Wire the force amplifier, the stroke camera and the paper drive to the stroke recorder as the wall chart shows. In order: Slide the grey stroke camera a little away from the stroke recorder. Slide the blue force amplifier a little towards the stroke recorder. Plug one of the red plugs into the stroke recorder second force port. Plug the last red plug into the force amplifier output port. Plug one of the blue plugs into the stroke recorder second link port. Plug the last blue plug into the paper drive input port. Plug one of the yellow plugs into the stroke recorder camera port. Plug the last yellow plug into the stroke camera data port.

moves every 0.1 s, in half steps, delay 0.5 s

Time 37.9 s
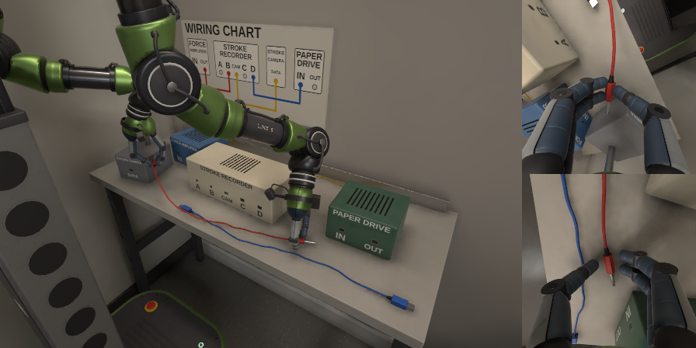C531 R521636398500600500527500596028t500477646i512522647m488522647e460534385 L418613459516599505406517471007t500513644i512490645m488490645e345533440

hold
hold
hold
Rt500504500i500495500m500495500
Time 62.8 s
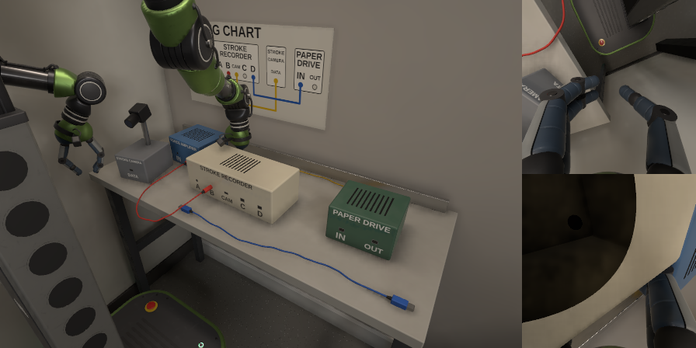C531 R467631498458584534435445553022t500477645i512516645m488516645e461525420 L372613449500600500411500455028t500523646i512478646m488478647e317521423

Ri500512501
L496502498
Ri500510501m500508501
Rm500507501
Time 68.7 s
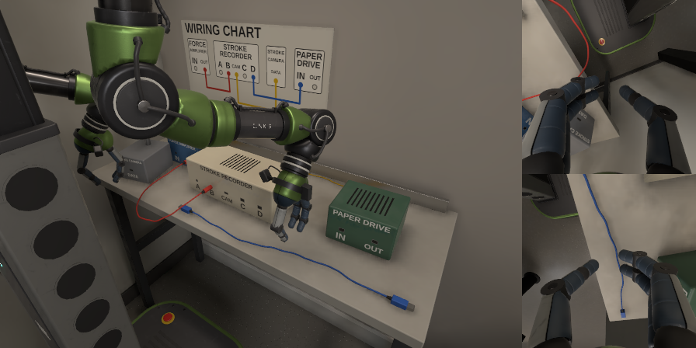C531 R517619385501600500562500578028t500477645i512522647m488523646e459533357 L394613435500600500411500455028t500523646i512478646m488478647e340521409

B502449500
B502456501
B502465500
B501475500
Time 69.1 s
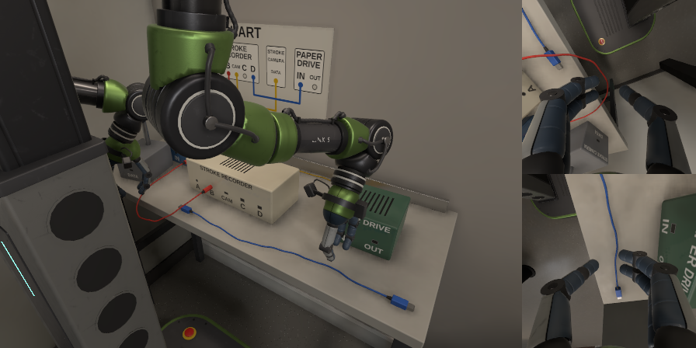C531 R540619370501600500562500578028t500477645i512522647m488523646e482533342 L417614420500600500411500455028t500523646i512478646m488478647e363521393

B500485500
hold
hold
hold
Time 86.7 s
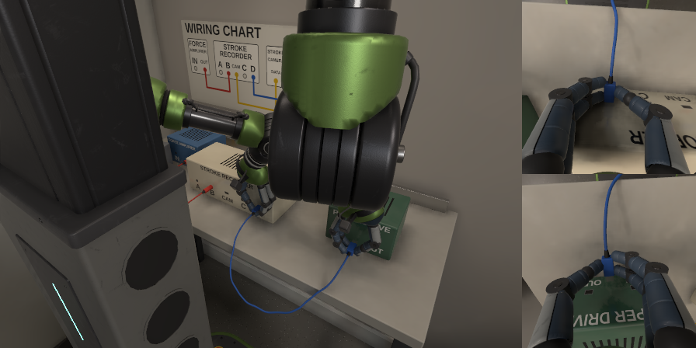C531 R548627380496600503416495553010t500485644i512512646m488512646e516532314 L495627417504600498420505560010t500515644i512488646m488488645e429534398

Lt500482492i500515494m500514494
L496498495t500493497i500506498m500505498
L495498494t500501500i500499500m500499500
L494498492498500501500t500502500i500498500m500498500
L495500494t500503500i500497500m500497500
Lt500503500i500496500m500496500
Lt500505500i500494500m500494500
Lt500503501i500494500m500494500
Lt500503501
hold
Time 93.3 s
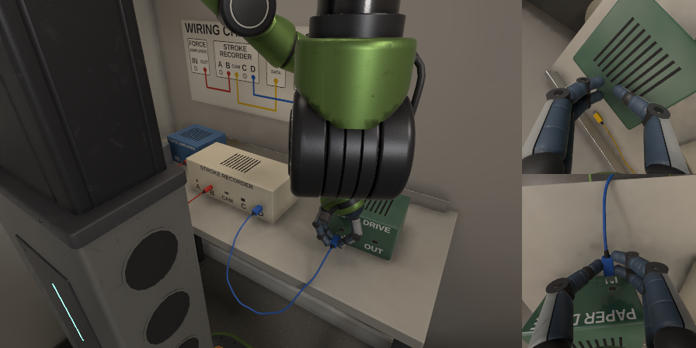C531 R540627386496600503416495554010t500485644i512512646m488512646e520533318 L568610418538589475408535482012t500514645i512485646m488485647e493509415

R510500515
hold
Lt500521505
Lt500522505
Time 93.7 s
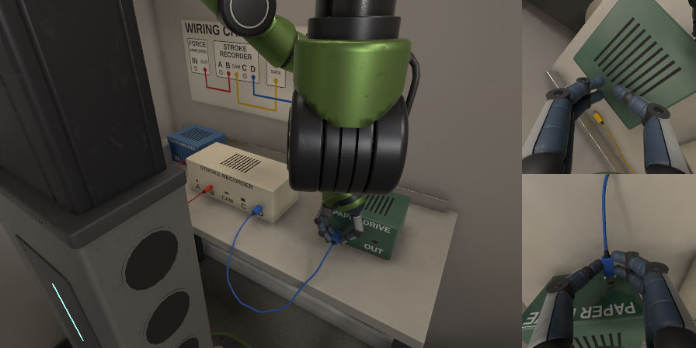C531 R542627390496600503416495554010t500485644i512512646m488512646e520533321 L568610418538589475408535482012t500514645i512485646m488485647e493509415

hold
hold
R506500511
R510500515502498499500
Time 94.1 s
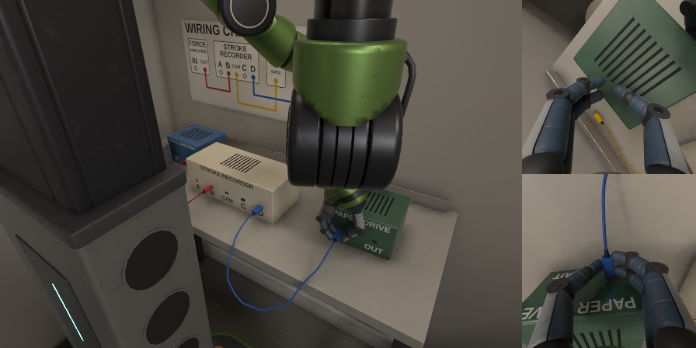C531 R543627391496600502416495554010t500485644i512512646m488512646e520534323 L568610418538589475408535482013t500515645i512485646m488485647e493509415

R510500520 Lt500523504
R512498521
R513498526
R514498527
Lt500522505
Rt500522489i500482492
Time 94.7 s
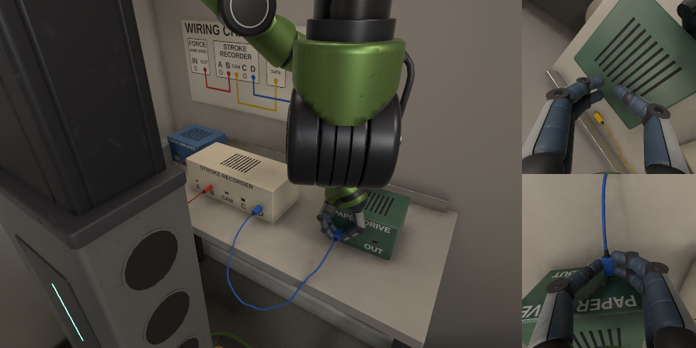C531 R543627392496600502416495554010t500485644i512512646m488512646e520534324 L569610418538589475408535482013t500515645i512485646m488485647e493509415

R507498515
R503498510
R500498503
R497498500
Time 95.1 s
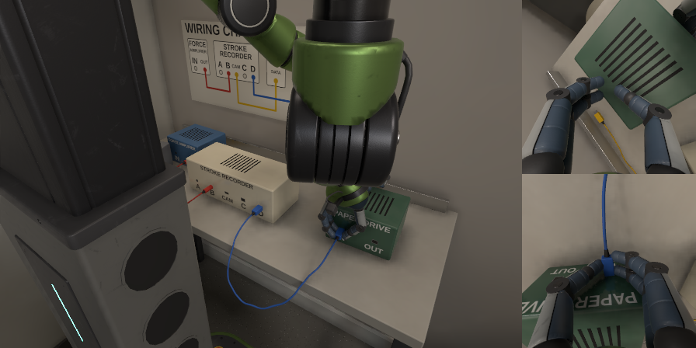C531 R544627393496600502415496553010t500485644i512512646m488512646e520534325 L569610418539589475408535483014t500516645i512485646m488485647e493509415

R496498498 Lt500522505
hold
hold
Lt500522505
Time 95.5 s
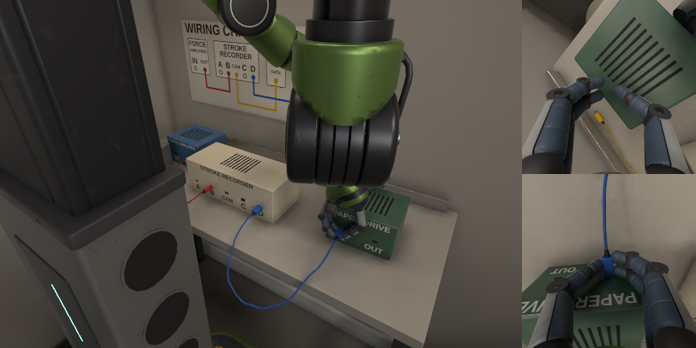C531 R544627393497600503415496553010t500485644i512512646m488512646e520534325 L569610418539589475408535483014t500516645i512485646m488485647e493509415

hold
hold
Rt500512495i500490496m500491496 L480500503501502502500
Rt500500501i500499500m500499500 L467482513504504502500t500527504i500496500m500495500
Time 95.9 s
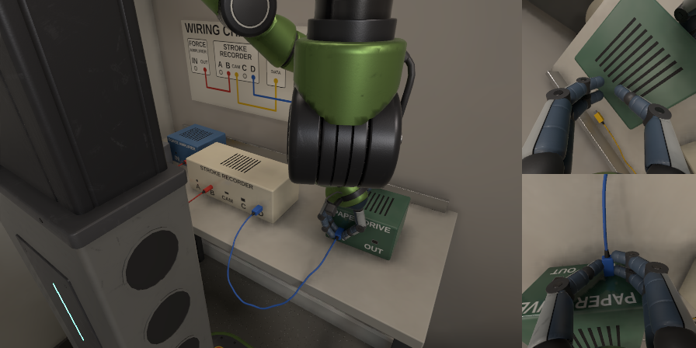C531 R544627393497600503415496553010t500485644i512512646m488512646e520534324 L569610418538589475408535482014t500516645i512485646m488485647e493509415

Rt500498500i500501500m500501500 L441476541508510504500t500536500i500487500m500487500
R496496498t500497500i500502500m500502500 L420482570514516505500t500539496i500482500m500481500
R493480495t500497499i500503499m500503499 L406492594518522506500t500528494m500485500
R493460491t500501500i500499500m500499500 L403498604521524507500t500514495
R493434491t500493500i500510500m500509500 L404502608521524507500t500485500
R493414495t500483501i500518501m500518501 L404504608519524508500t500476502
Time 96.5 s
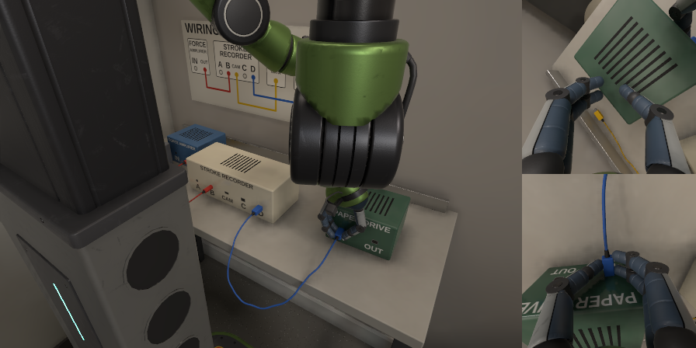C531 R544627393496600503416495553012t500484645i512513647m488513646e520534324 L567608419537590475407534484029t500529649i512483646m488483647e489512415

R498404504t500485501i500518500 L404504608519524508500t500478502
R505404516500502497500t500490501m500512500 L404504608519524511500
R521418537 L404506608519524511500t500495500
R534438557 L406506607519524511500
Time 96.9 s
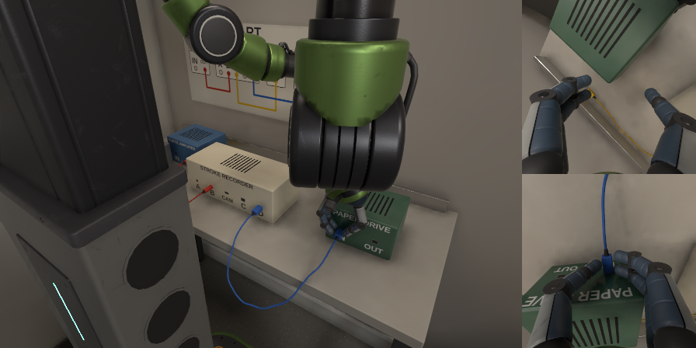C531 R543623392497600503416495553016t500482644i512515646m488515646e519533322 L553606435532593480405532498077t500560643i512467646m488467647e477521415

R545462574500500497500 L406506607519524511500
R550480583 L406504607519526511500
R554492585499500496500 L406504607517526512500
R555500586500502497500 L404502608517526512500
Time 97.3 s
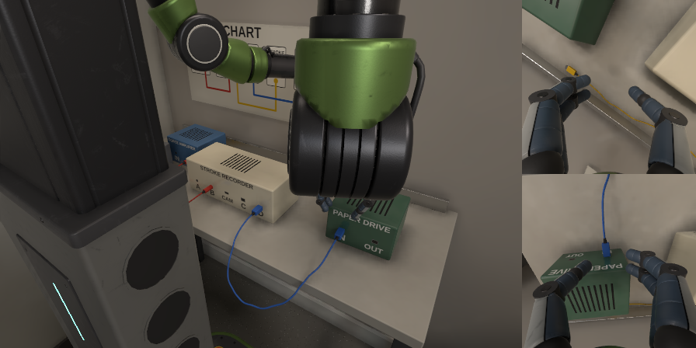C531 R544608394497600504416496554049t500466646i512533647m488532647e519533318 L537607453525596485405527515053t500537646i512466646m488466647e468524418

R555504586500502497500 L405502605515524513500
R557506585502502496500 L405500605515524513500
R557506585 L406500607515526513500
R557508585 L409498604515526513500
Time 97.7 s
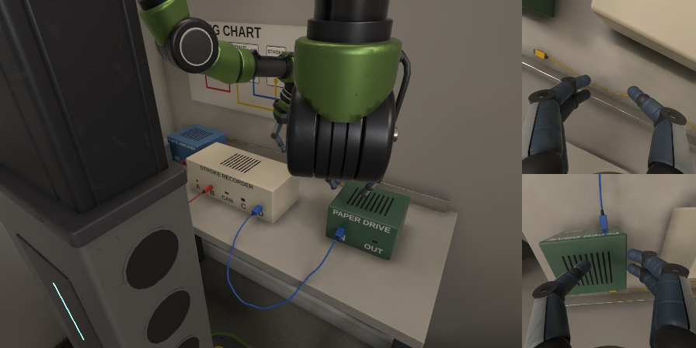C531 R550602404498600504416497554051t500466646i512534646m488534646e520534327 L524608468519598491406521528052t500535646i512466646m488466647e462526420

R557510585500500497500 L419498594513522513500
R555510584 L432498576511518511500
R555510584502502496500 L456498547508512507500
R554510582 L477498523
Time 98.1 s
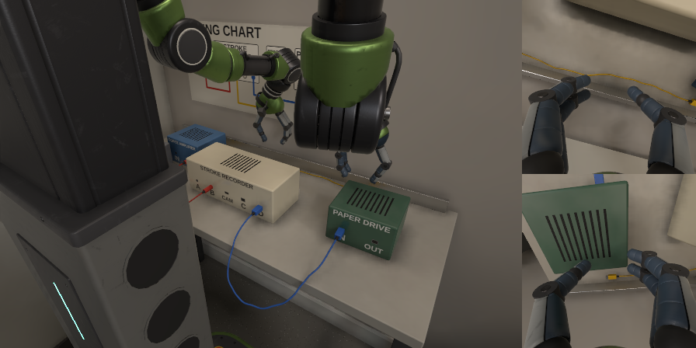C531 R561603420500600503416498555051t500466646i512534646m488534646e523534343 L507609489511599497411511545052t500535646i512466646m488466647e458527424

R550508573
R541506559
R526502536
R511500517
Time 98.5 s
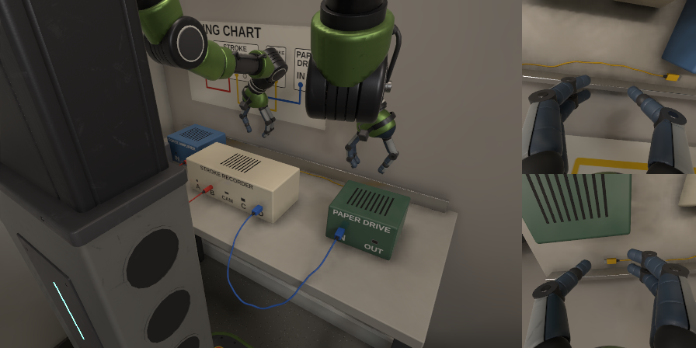C531 R571605434501600503416499555051t500466646i512534646m488534646e529531359 L494609504504600503417502556052t500535646i512466646m488466647e455526428

hold
hold
hold
hold
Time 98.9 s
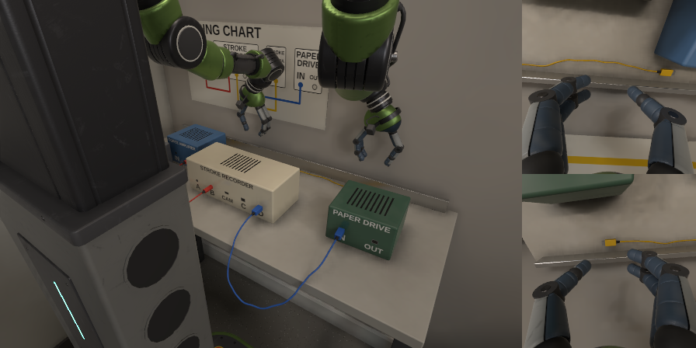C531 R579606446502600504417500556051t500466646i512534646m488534646e535524375 L493609506503600504418500557052t500535646i512466646m488466647e455526429

hold
hold
hold
R499498496 L500496497
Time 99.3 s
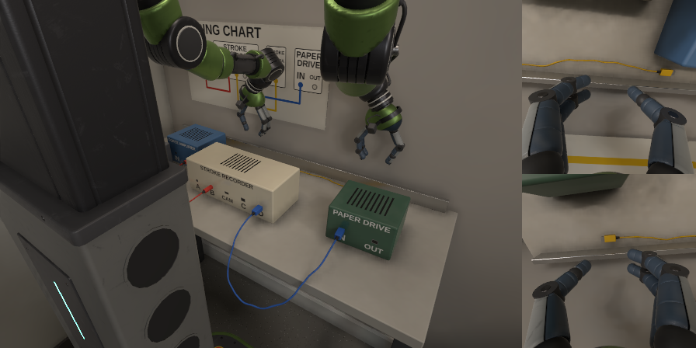C531 R580606448502600504417500556051t500466646i512534646m488534646e536522378 L493609506503600504418500557052t500535646i512466646m488466647e455526428

hold
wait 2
R499500498 L499500498
R499508498e502506506 L499508498e504506505
R499524498e502522506 L499524498e504522505
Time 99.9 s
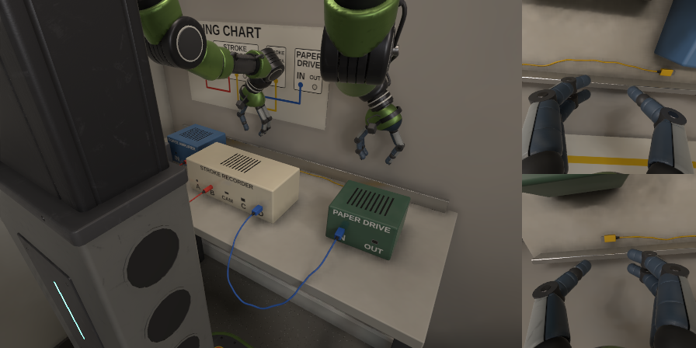C531 R580606448502600504417500556051t500466646i512534646m488534646e536523378 L493609506503600504418500557052t500535646i512466646m488466647e455526428

R499544498e502538506 L499544498e505538506
R499558498e502546509 L499558498e506546508
R499562498e502548509 L499562498e506548508
R500556497e502548506 L500556497e505550506
R500552497e501550504 L500550497e504550505
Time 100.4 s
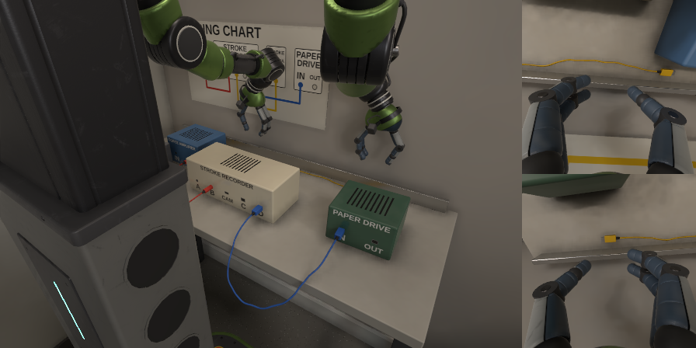C531 R580607448502600504417500556051t500466646i512534646m488534646e536523378 L493609506503600504418500557052t500535646i512466646m488466647e455526428

R500544497e501552502 L500544497e502552503
R499532498e499548498 L499532498e500548500
R499516498
L499504498
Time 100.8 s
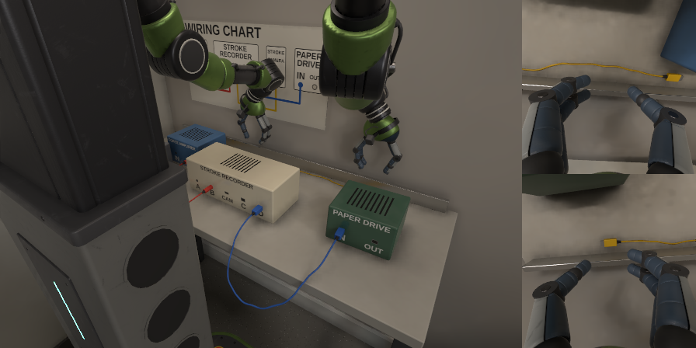C531 R579615448502600504417500556051t500466646i512534646m488534646e536530378 L493618506503600504418500557052t500535646i512466646m488466647e455533429

hold
hold
R500512497
R502526499500502497500
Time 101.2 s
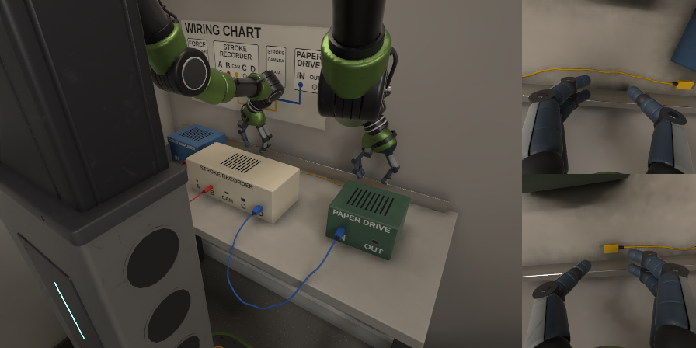C531 R580623448502600504417500556051t500466646i512534646m488534646e536538378 L493626506503600504418500557052t500535646i512466646m488466647e455542429

R503544500
R501552502500504497500
R500546500
R498536497
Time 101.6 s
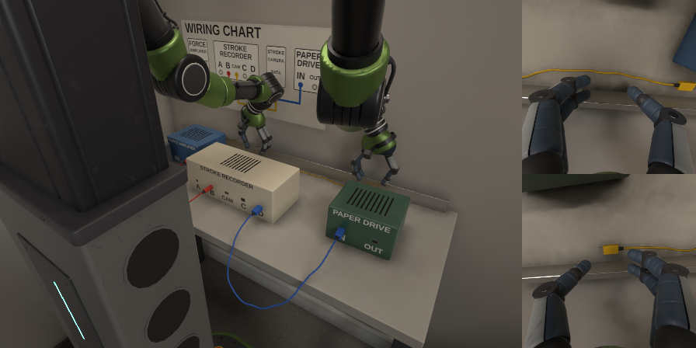C531 R579624448502600504417500556051t500466646i512534646m488534646e536540377 L493626506503600504418500557052t500535646i512466646m488466647e455544428

R498524497
R499516498
R500510497
hold
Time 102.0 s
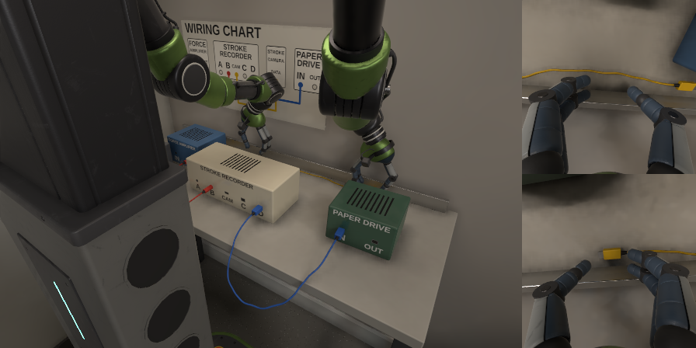C531 R580631448504600504418501557051t500466646i512534646m488534646e538538381 L493626506503600504418500557052t500535646i512466646m488466647e455544428

hold
hold
Rt500505500i500496500m500496500
R499498498i500495500m500495500
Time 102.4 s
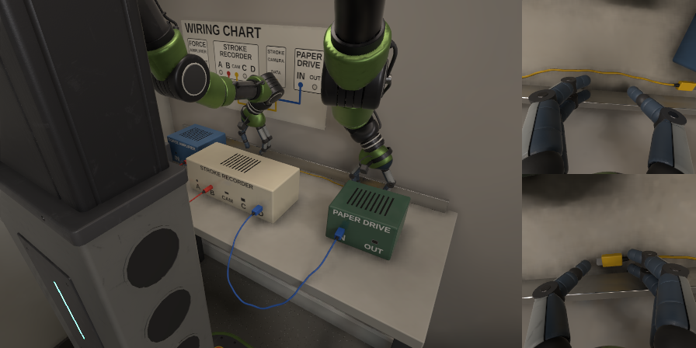C531 R580636448504600504418501557051t500466646i512534646m488534646e539535386 L493626506503600504418500557052t500535646i512466646m488466647e455544428

Rt500506499m500495500
Rt500506499i500495500m500495500
Rt500505500i500495500m500495500
Rt500504500m500495500
Rt500504500i500496500m500495500
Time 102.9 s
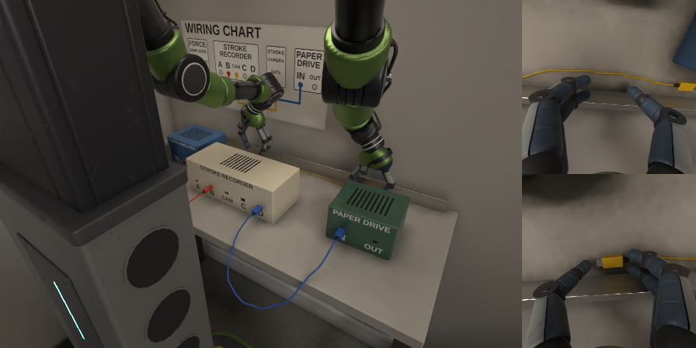C531 R580636448504600504418501557048t500468646i512533646m488532647e539534386 L493626506503600504418500557052t500535646i512466646m488466647e455544428

Rt500499500i500496500m500499500
Rt500499500i500499500
Rt500503499i500499500m500497499
Rt500508498i500497499m500495499
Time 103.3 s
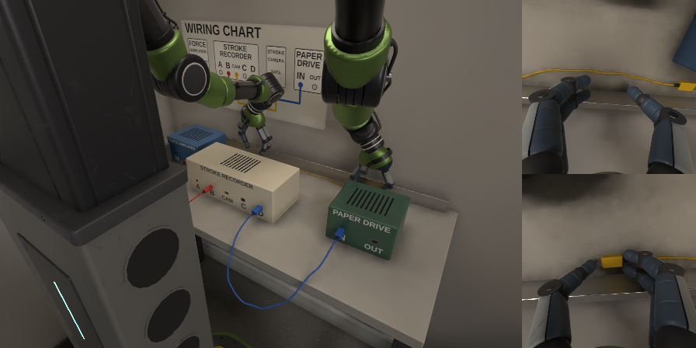C531 R580636448504600504418501557036t500474645i512528646m488526647e539534386 L493626506503600504418500557052t500535646i512466646m488466647e455544428

hold
Rt500505499
R499500496i500496499m500495499
Rt500503500
Rt500504500i500495500m500495499
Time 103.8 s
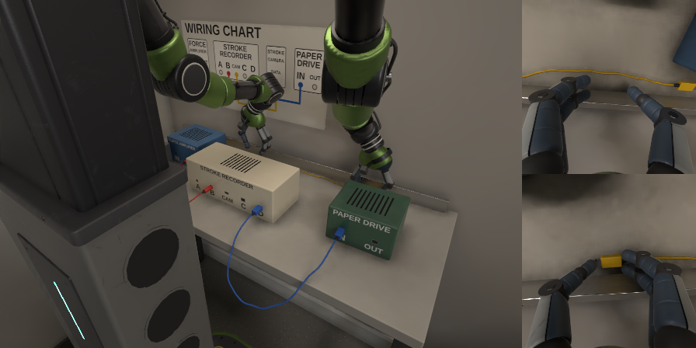C531 R580636448504600504418501557034t500474645i512526646m488525647e539534386 L493626506503600504418500557052t500535646i512466646m488466647e455544428

Rt500505499m500494499
Rt500506498i500494499
Rm500493498
R504502492
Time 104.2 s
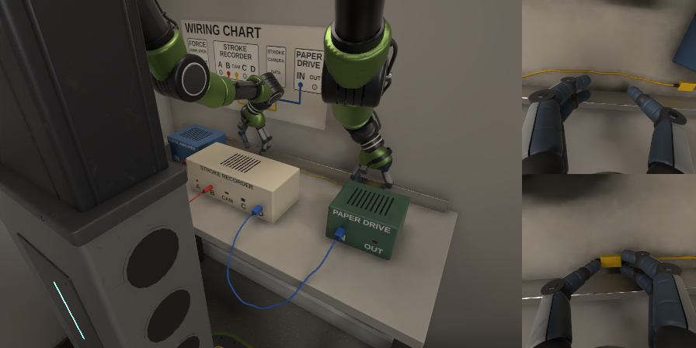C531 R580636448504600504418501557027t500480644i512525646m488523646e539534386 L493626506503600504418500557052t500535646i512466646m488466647e455544428

R512502486
R523502477
R532502470
R544502463
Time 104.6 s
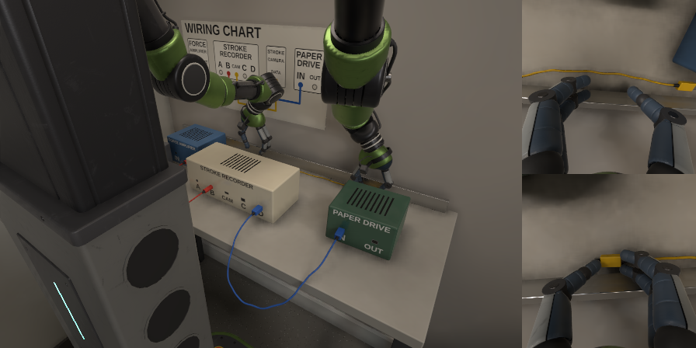C531 R580636448504600504418501557026t500480644i512524646m488522646e539535386 L493626506503600504418500557052t500535646i512466646m488466647e455544429

R555502454498500501500
R565502449
R569502446
R572502443498500501500
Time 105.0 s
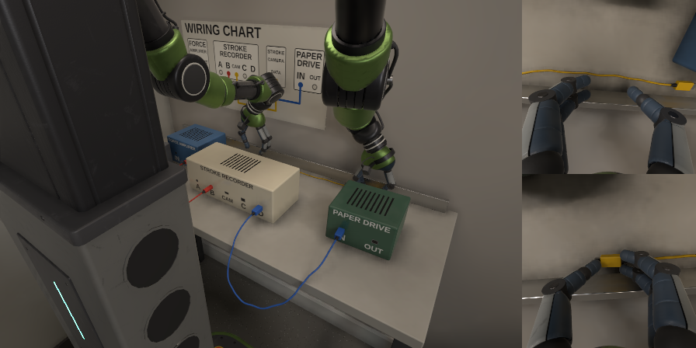C531 R581636447504600504418501557025t500480644i512524646m488522646e539535385 L493627506503600504418500557052t500535646i512466646m488466647e455544429

R572502443
R572502443
R571502442498500501500
R563502438
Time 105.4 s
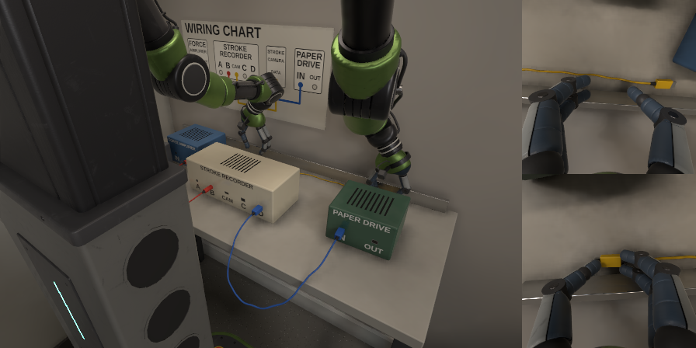C531 R591636440503600504418501557025t500480644i512524646m488522646e542538380 L493626506503600504418500557052t500535646i512466646m488466647e455544428

R549502433498500501500
R530502431
R508502433498500501500
R489502437
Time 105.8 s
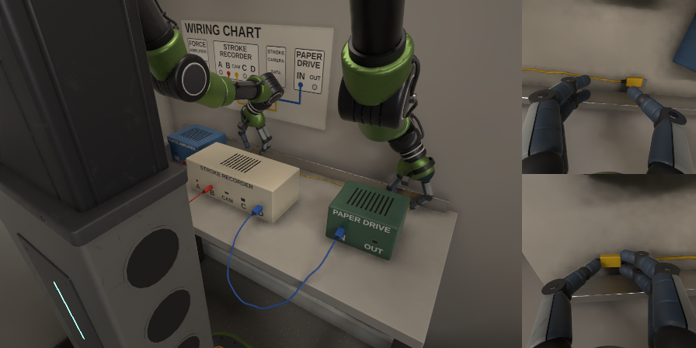C531 R602636432503600503418500557025t500480644i512524646m488522646e546539375 L493626506503600504418500557052t500535646i512466646m488466647e455544428

R476502440
R472502448498500501500
R474502454
R478500466
